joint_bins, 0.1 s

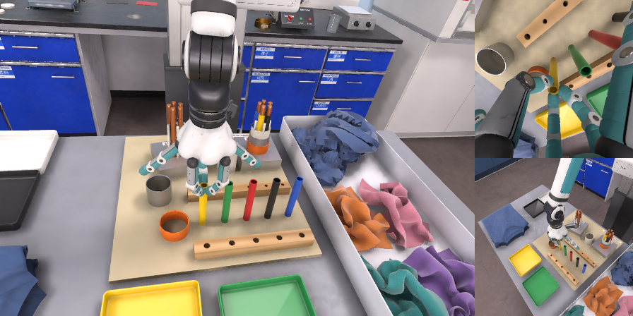R joints 10 51 101 0 28 -10, 579 -86 130, 0 0 -100, 100 0 0, 12, tips 0 -15 147, 113 -37 129, 8 11 148, -8 11 147, -111 -36 131. Torso joints 884. Camera 995 -156 548, -74 23 -63, 21 97 11

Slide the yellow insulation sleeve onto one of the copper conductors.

128 128 128 128 128 128 0 128 132 127 128 128 128 126 126 127 128 129 127 128 128 128 128
